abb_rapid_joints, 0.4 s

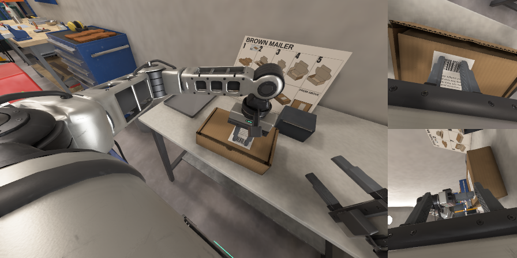R joints 70 76 -112 130 -96 -30 66, 396 -130 986, 64 77 0, 0 0 -100, 80. L joints 75 27 -77 104 79 -99 80, 413 74 935, 0 0 -100, -10 100 0, 30. Torso joints 412. Base. Head 36 48. Camera 104 46 1283, 54 39 -74, 59 -81 0
T_ROB_R: MoveAbsJ [70.0,75.7,-111.9,129.7,-95.7,-29.6,65.8], vmax, fine, tool0;
T_ROB_R: g_MoveTo 79.6;
T_ROB_L: MoveAbsJ [75.3,27.4,-76.6,103.9,78.6,-99.2,79.6], vmax, fine, tool0;
T_ROB_L: g_MoveTo 29.9;
Set_torso [412.1];
Set_base [0.0,0.0,0.0];
Set_head [36.0,47.9];

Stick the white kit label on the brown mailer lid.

T_ROB_L: MoveAbsJ [74.9,27.7,-76.7,105.9,78.6,-99.5,81.4], vmax, fine, tool0;
Set_head [36.1,47.9];
